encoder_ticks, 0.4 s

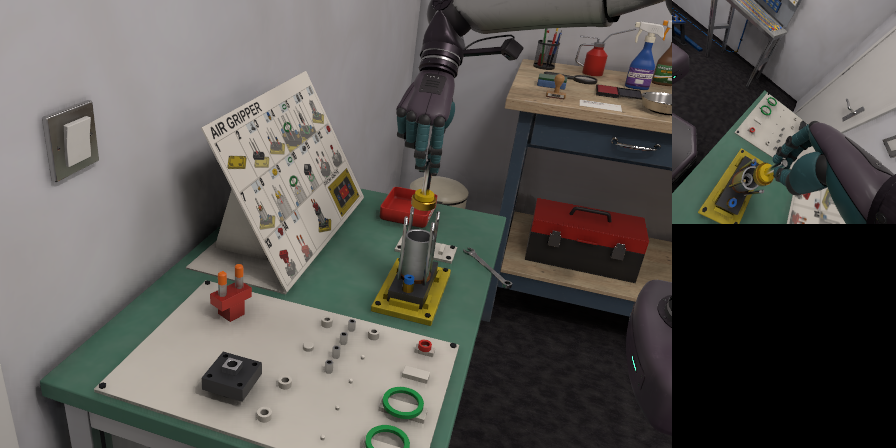R joints 23 22 5 81 33 90 -111, 492 -39 231, -1 0 -100, 1 100 0, 2, tips 15 38 124, 24 55 126, 5 54 124, -11 43 56, -22 42 51. Torso joints 634. Base. Camera 344 881 588, 27 -85 -46, -94 -33 6
2305,2298,2105,2972,2424,3070,782,2,15,38,124,24,55,126,5,54,124,-11,43,56,-22,42,51,634,0,0,2048

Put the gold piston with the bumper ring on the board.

2283,2303,2114,2964,2426,3055,808,0,17,51,120,22,46,123,6,49,122,-10,42,56,-22,42,51,634,0,0,2048
